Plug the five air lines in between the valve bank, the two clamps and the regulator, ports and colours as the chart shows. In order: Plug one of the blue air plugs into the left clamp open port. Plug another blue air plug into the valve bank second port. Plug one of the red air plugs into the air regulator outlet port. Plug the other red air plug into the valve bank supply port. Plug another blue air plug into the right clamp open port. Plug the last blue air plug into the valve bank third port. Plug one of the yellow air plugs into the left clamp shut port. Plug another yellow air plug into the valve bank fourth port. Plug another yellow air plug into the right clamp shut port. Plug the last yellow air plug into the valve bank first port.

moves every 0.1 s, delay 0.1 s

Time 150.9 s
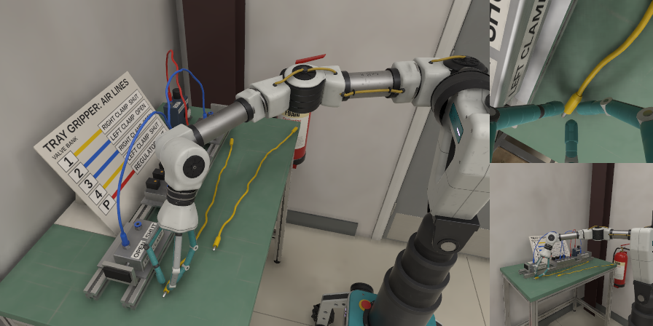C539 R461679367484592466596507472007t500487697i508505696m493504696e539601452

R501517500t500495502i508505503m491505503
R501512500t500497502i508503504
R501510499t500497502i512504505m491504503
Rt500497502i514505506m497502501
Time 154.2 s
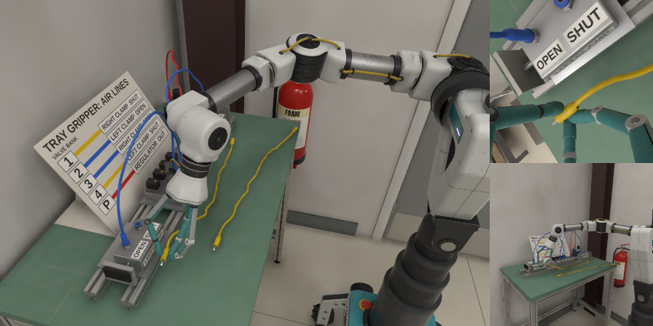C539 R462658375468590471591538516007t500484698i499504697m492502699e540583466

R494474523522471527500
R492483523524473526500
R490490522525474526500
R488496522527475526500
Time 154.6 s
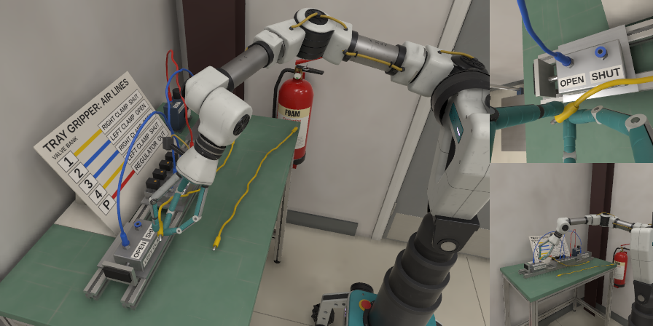C539 R459648383449583477565554554007t500484698i498504697m492502699e543572473

R487501521528475526500e508477501
R486505521529475526500
R485507520530476525500
R485509518530477525500
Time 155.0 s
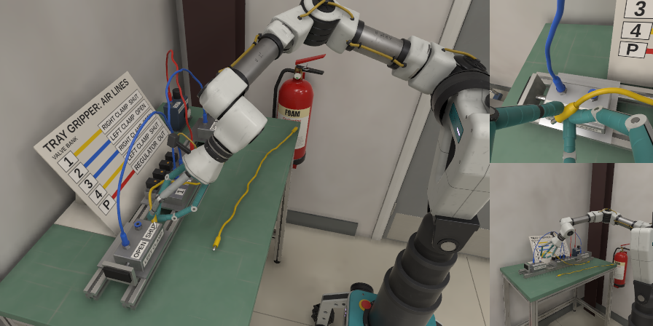C539 R452647392429569484524545586007t500484698i498504697m492502699e547563474

R485510517530478525500t500521492i479483487m531485484
R487509513531478525500t500524491i476481485m534483482
R487506510530480525500t500521492i479483487m531485484e497502488
R485505503526483522500t500521493e495507486
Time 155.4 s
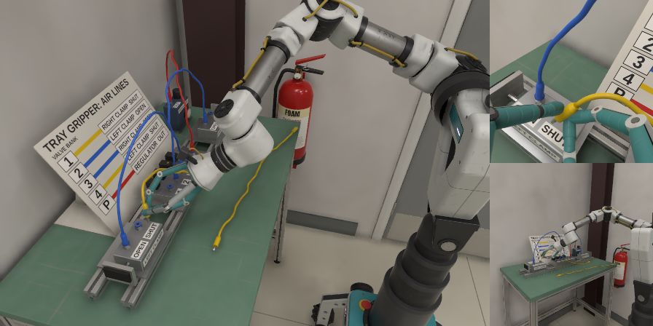C539 R447649397417554485495519598007t500484698i498504697m492502699e547561472

R483504497521487518500t500519494i481484489m529486486e493511482
R487504495513492512500e494511486
Re496508492
R498500498t500519493
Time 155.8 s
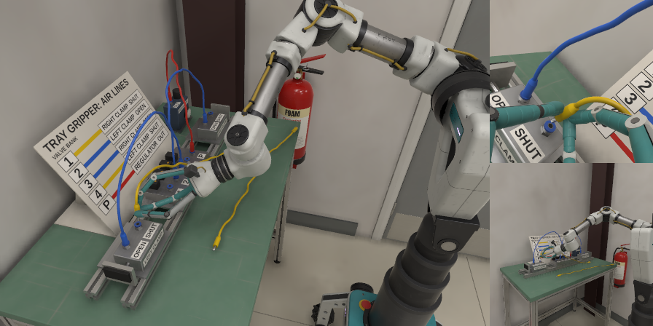C539 R441650398410539483477491597007t500484698i498504697m491502699e545563467

R500499499501500501500
hold
R501499499
hold
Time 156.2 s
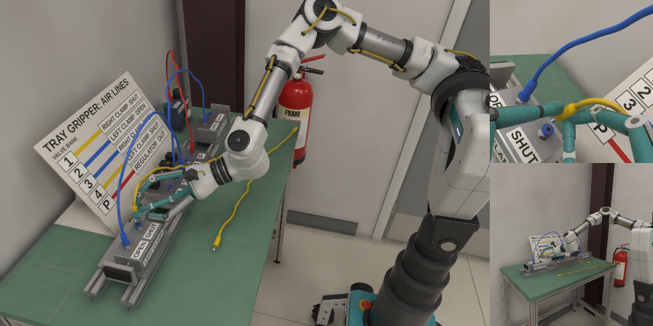C539 R440650397409537482476488596007t500484698i498504696m491502700e545564466

R501499499503500499500
R500501498510500496500
R499503496515500494500e501492478
R500505495516500494500e500496480
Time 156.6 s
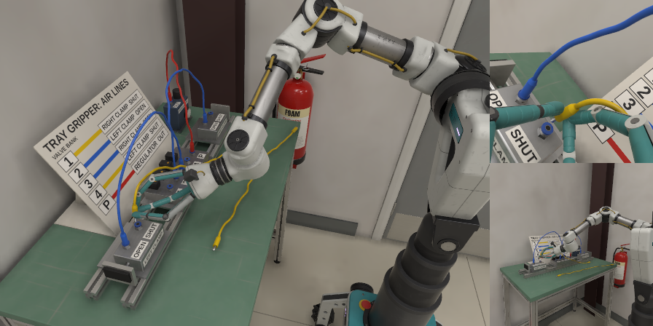C539 R440650398410540485476483596007t500484698i497504696m491502700e546561462

R500505497512501495500e499501488
hold
R500501499
hold
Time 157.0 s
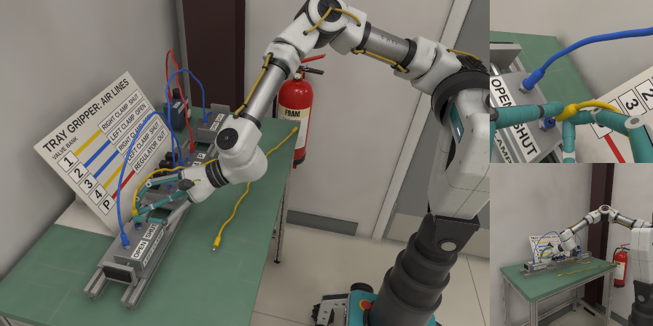C539 R440652397412546491476472593008t500484698i497504696m491502700e545561459

hold
hold
hold
hold
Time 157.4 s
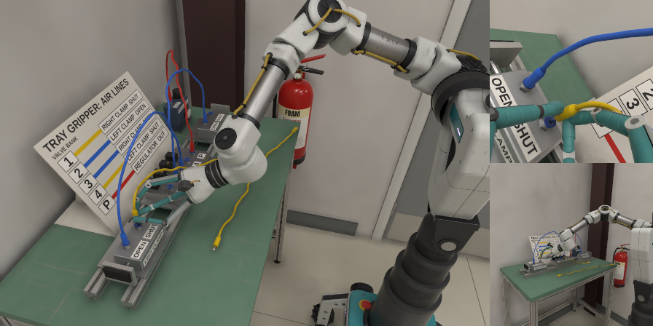C539 R440653397412547491476472593008t500484698i497504696m491502700e545561459

hold
hold
hold
R501500498503499500500
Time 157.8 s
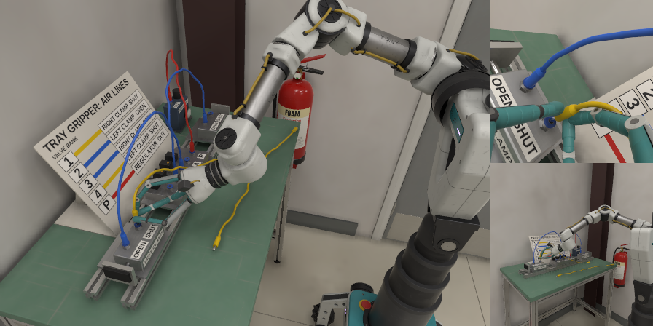C539 R440653397412547491476472593008t500484697i497504696m491502700e545561459

R502502498506499500500e498505497
R502504497506500500500e496511500
R501507498e495515505
R501509499
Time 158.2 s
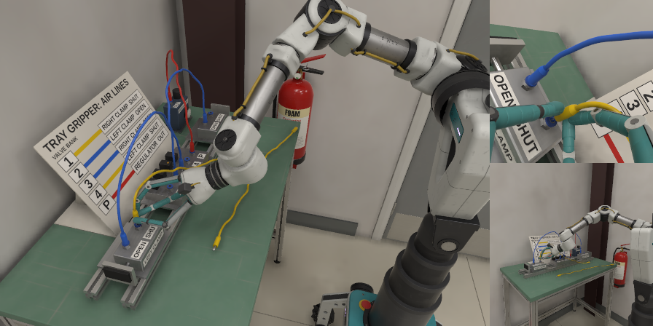C539 R440653397412547493475468591008t500484697i497504696m491502700e545563459

R501510500t500520493i481483488m532485484
R501509500t500523492i477481485m535483481
Rt500526490i474479482m539481478
Rt500527489i473478481m540480477
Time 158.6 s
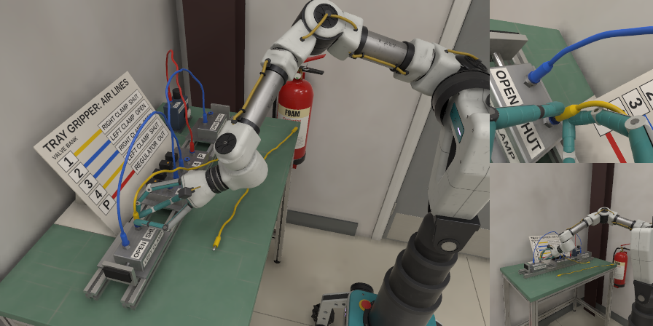C539 R440655397412547493476467591008t500485697i497505696m491502700e544565460

hold
R501505499
hold
hold
R501506497e497509501
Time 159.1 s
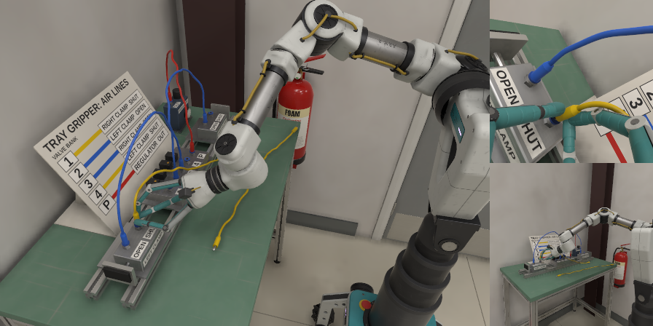C539 R440655397412546493476467591007t500485697i496505696m491502700e544566460

R500508497e496513504
R500511498e495517507
R501512498e496515506
R501512499e496514505
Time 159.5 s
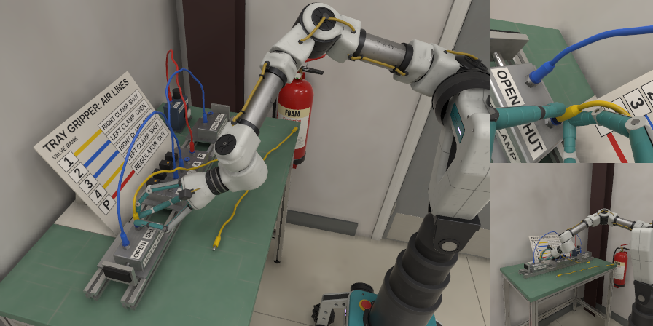C539 R440656397412546493476467591007t500486696i496505696m491503700e543568461

R501512499e497511503
Re498507501
R501505498
R501500498
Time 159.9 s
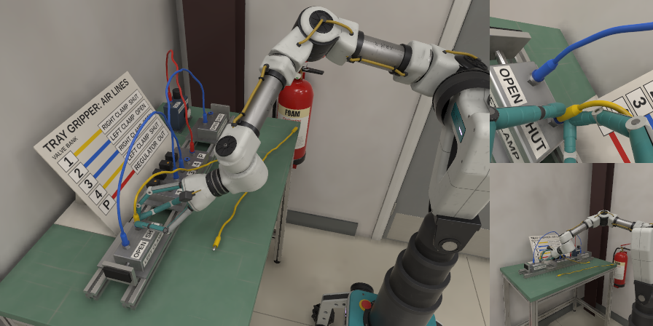C539 R440657397412546493476467591007t500486696i496505696m491503700e543570462

R501496497
R501495497
hold
R501499497t500522492i477479484m537482479
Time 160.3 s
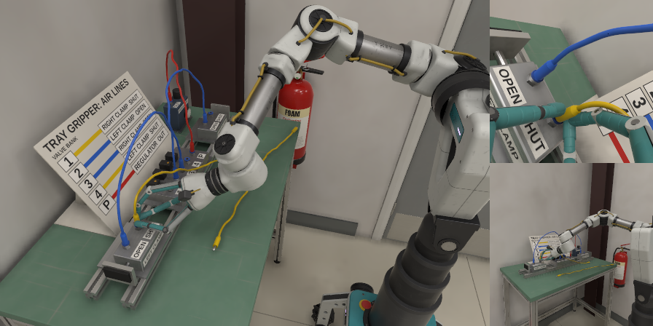C539 R440656397412547494476467591008t500486696i496505696m491503700e543569462

R501500498t500524491i475478483m539481478
Rt500526490i474477481m541480476
R501500498
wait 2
Rt500513496i486488492m522489490
Rt500499500i499500500m500500501
Ri501500500m499500500
Rt500499500i501500500m499500500
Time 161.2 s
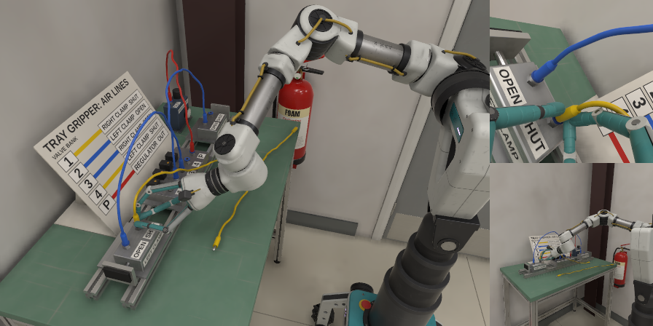C539 R440657397412547493476467591012t500484697i496507696m488504701e543569462

Rt500498500i502500500m500500499
Rt500497500i503500500m499500499
Rt500492501i515503502m494505499
Rt500492502i523505503m494506499
Rt500495502i525505503
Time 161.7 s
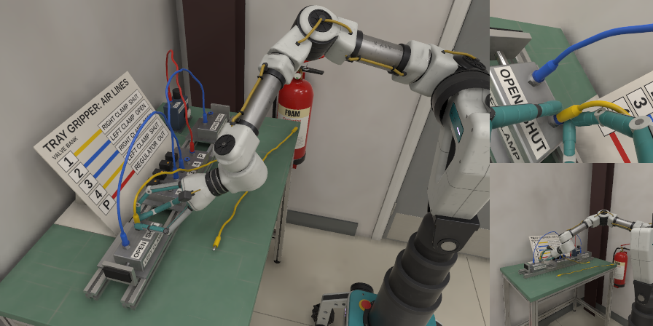C539 R440657397412547493476467591017t500480697i500509696m486505700e543569462

Rt500500502i521502502
R506495499t500502501i515502501
R517490500t500503500i511501501
R529485507504504499500i507501501
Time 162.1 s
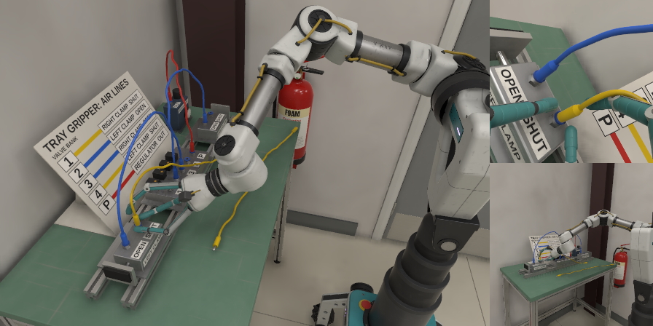C539 R440657396412547493475467591035t500476700i523512699m481510700e543569462

R540483520510512495500i505501501e510470493
R545486534516519489500i503501501
R546494548520523481500i498500500
R543502558519523474500i492499500
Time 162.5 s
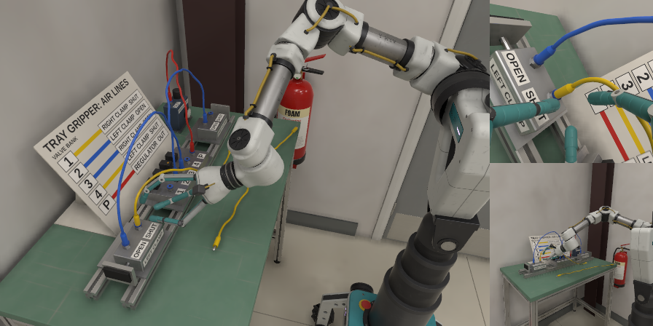C539 R451652402414551505483461590037t500478699i529512700m481510700e546561462

R540506565516519467500i491499499
R537508569512514463500
R534509571509509461500
R532510573506504461500
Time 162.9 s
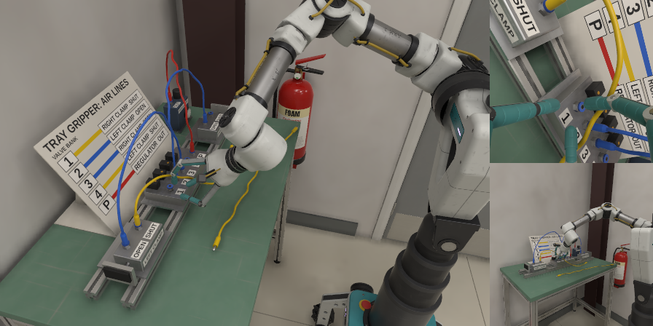C539 R466655424438570534488448585032t500478699i520511699m481511700e548556466

R530510574504499462500
R528510576502494465500
R527510577501490467500
R524509578501487471500
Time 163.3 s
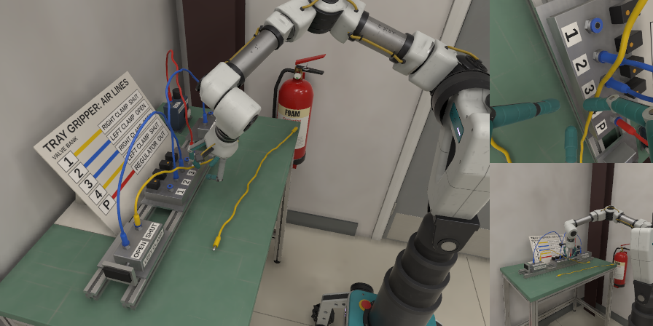C539 R478659449472587540467453581032t500478699i519511699m481511700e550560484

R523509579502484474500
R521509579502481477500e520512546
R520510579502478480500e522509543
R518511578502476483500
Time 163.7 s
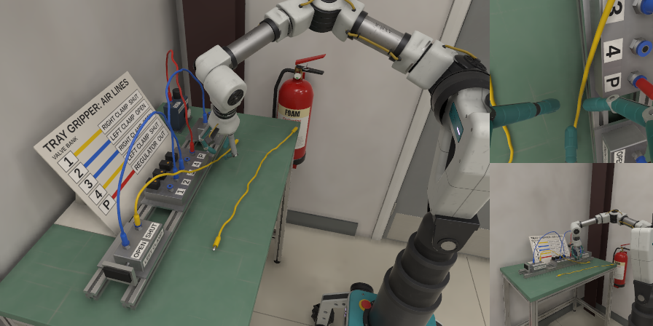C539 R486663475493592538441466573032t500478699i519511699m481511700e556565501

R516513577503474486500
R514516567504475489500e525518540
R510518551503480492500e518521531
R507517532503486495500e511520521
